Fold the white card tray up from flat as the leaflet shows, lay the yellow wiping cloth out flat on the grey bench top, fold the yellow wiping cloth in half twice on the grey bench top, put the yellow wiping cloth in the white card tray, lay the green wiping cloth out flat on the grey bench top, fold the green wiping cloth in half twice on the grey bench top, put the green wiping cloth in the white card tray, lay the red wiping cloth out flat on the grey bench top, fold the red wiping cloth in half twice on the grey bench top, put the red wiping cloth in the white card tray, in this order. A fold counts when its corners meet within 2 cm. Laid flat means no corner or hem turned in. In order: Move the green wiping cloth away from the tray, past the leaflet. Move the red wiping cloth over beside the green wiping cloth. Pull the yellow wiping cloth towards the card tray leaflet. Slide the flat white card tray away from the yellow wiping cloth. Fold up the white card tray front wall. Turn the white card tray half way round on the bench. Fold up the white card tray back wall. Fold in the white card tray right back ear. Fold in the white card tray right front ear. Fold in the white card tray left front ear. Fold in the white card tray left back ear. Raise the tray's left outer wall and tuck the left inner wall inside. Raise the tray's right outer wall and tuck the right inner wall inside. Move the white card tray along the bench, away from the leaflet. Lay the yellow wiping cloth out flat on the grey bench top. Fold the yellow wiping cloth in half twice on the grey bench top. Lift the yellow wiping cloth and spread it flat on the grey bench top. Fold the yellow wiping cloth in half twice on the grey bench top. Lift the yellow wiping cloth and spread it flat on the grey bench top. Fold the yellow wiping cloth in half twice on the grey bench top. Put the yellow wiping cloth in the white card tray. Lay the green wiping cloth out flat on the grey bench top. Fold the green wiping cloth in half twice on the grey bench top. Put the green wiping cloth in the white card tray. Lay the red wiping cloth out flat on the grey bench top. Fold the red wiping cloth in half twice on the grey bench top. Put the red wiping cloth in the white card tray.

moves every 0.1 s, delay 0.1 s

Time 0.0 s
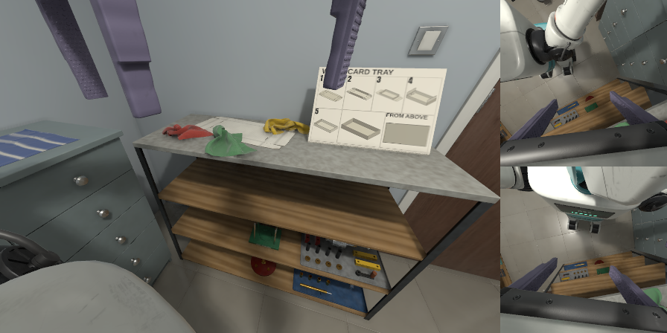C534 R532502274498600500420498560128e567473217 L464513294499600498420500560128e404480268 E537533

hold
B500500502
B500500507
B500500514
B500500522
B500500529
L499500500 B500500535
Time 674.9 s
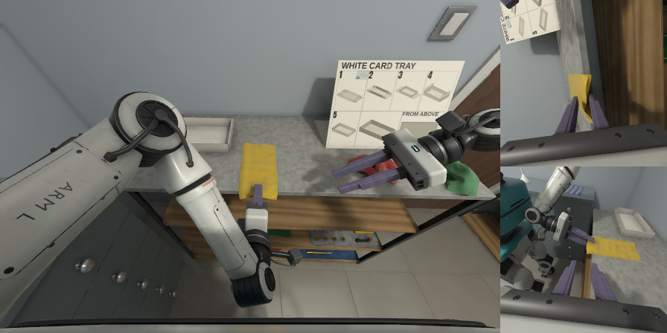C549 R558585312420560503504500600036e637530242 L511609323509534594499594466026e465536295 E500549

hold
hold
L500501500500500500493
L500502499500500500486
hold
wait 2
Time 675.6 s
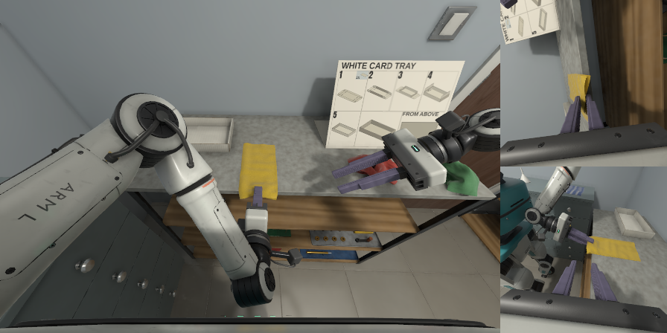C549 R558585312420560503504500600036e637530242 L511609323509534594499594466014e465536295 E500549

L500500499500500500493
L500500499500500500493
L500500500500500500494
L500500500500500500494
L500500500500500500494
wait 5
L500500500500500500514
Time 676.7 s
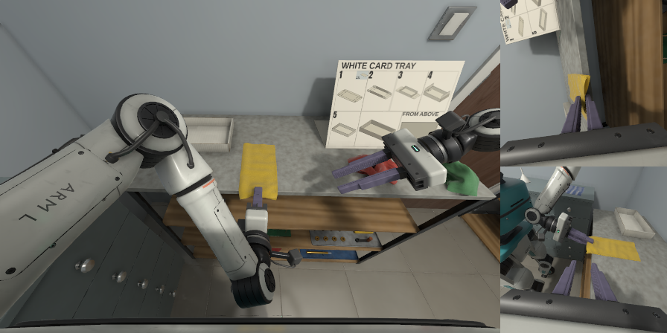C549 R558585312420560503504500600036e637530242 L511609323509534594499594466012e466536295 E500549

L500500500500500500506
L500500500500500500474
hold
hold
hold
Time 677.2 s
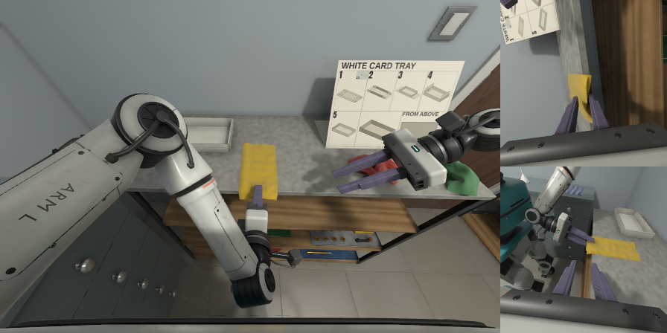C549 R558585312420560503504500600036e637530242 L511609323509534594499594466018e466536295 E500549

hold
hold
hold
hold
L500500500500500500515
L500500500500500500512
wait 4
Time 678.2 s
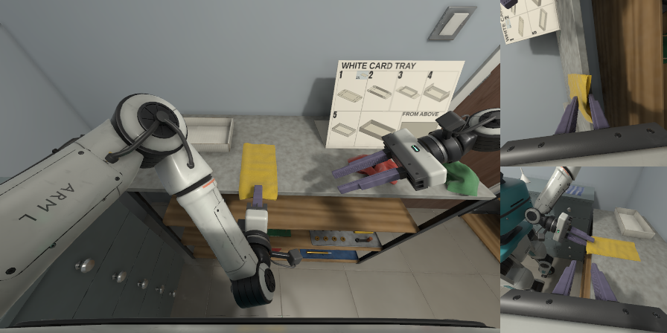C549 R558585312420560503504500600036e637530242 L511609323509534594499594466024e466536295 E500549

L500499501
L500496502
L500495501
L500497500
L500499499
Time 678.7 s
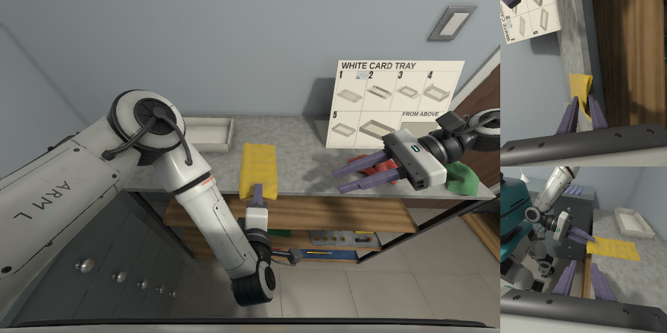C549 R558585312420560503504500600036e637530242 L511608324509534594499594466024e465535295 E500549

L499499498
L500500497
L500500496
L500500497
hold
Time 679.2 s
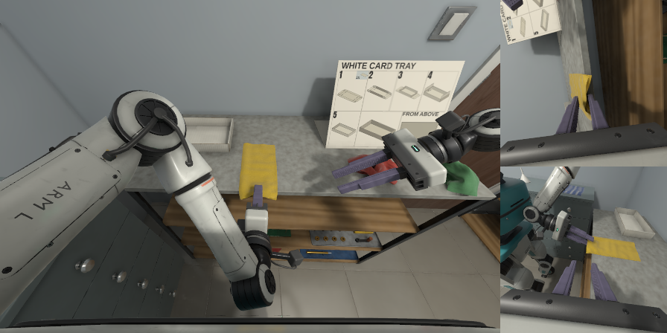C549 R558585312420560503504500600036e637530242 L511607322509534594499594466024e465535295 E500549

hold
hold
L500500501
L500500503500500500476
hold
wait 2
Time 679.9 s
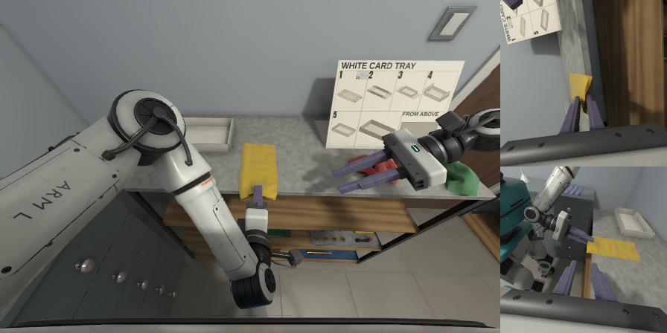C549 R558585312420560503504500600036e637530242 L511607323509534594499594466011e465535295 E500549

hold
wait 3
L500495501498500500500
L500491501496500500500
L500488501494500500500
L500487500495500500500
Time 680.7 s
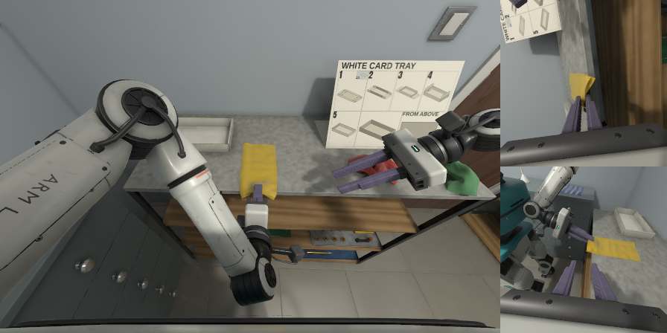C549 R558585312420560503504500600036e637530242 L511605323509538592499593462011e463532296 E500549

L500486500495500500500
L500486500495500500500
L500486501493500500500
L500486501491500500500
L500485499490500501500
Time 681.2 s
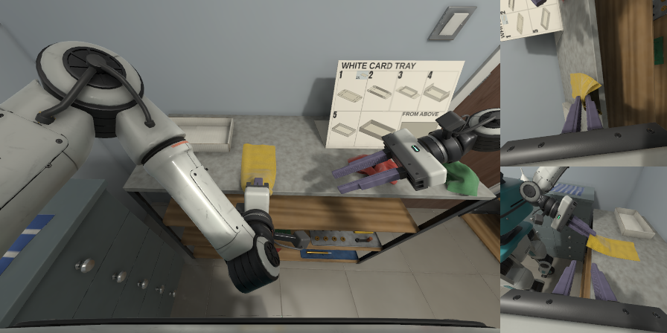C549 R558585312420560503504500600036e637530242 L511598324509548587499587452011e456523297 E500549

L500483499489500501500
L500483499489500500500
L500482499490500500500
L500481498490500500500
L500481498490500500500
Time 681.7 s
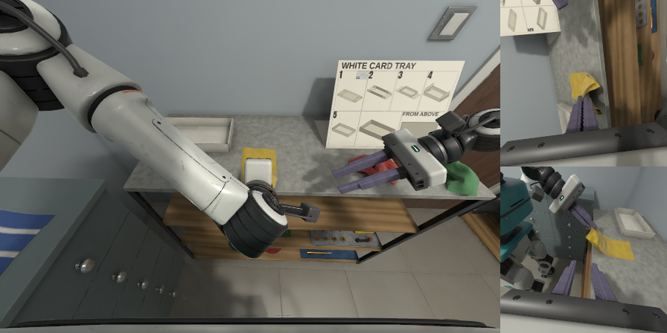C549 R558585312420560503504500600036e637530242 L511589323509565576498576435002e444512296 E500549

L500488499
hold
L500500500500500500500
L500501500
hold
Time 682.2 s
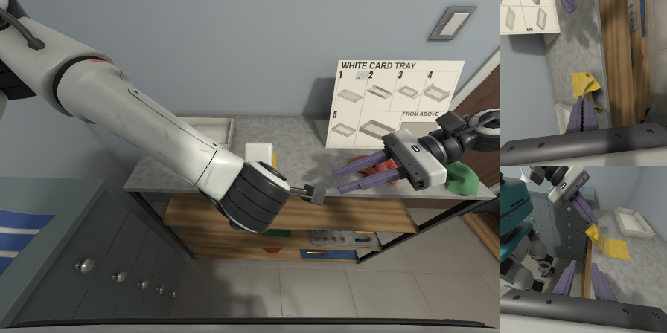C549 R558585312420560503504500600036e637530242 L511585323509570571498571430002e439508295 E500549

hold
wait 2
L500490499494500500500
L500481498489500500500
L500477498486500500500
L500477498486500501500
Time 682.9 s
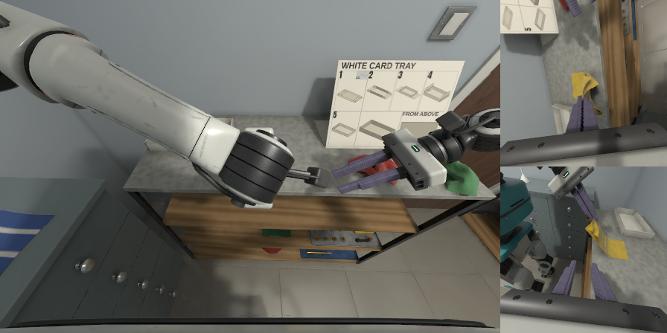C549 R558585312420560503504500600036e637530242 L511580322509577563498563423002e435506294 E500549

L500477498487500501500
L500477498487500500500e490491494
L499478497487500500500
L499477496487500500500
L500476496488500500500
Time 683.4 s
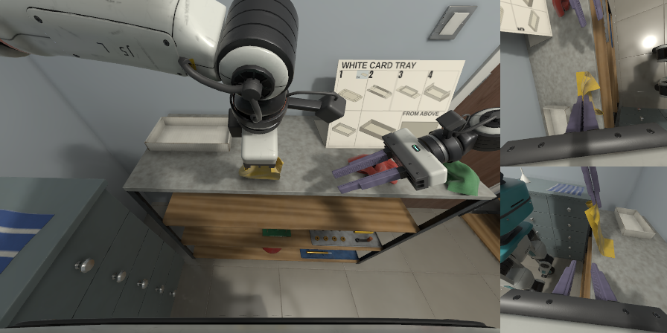C549 R558585312420560503504500600036e637530242 L510568321508590542498542409002e429501291 E500549

L500476496489500500500
L500476495489500501500
L500476495489500501500
L500480494489500500500
L500487494490500500500
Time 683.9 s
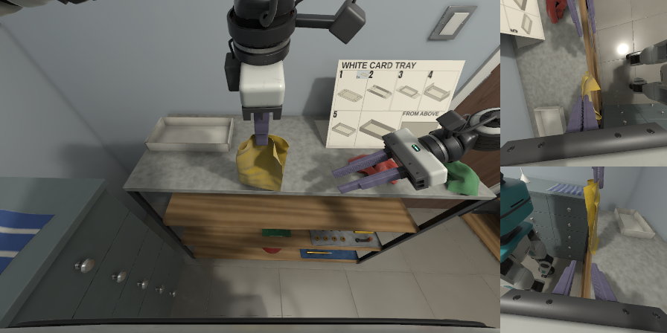C549 R558585312420560503504500600036e637529242 L510556318508597521497522402002e430499290 E500549

L500495496491500501500
L500501497493500501500
L500506497493500500500
L500508497494499500500
L500510499495500500500
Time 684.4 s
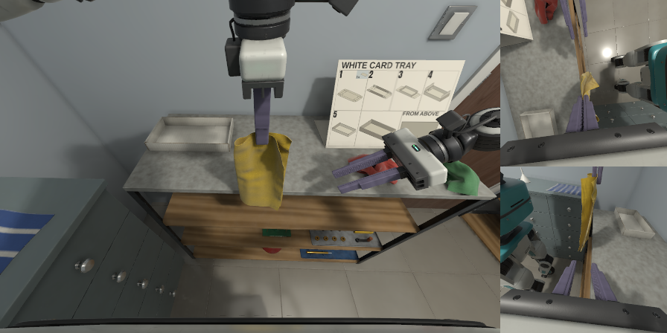C549 R558585312420560503504500600036e637529242 L510556316508600506497506400002e432501291 E500549

L500512500497500500500
L500515501498500500500
L500515501498500500500
L500510501
hold
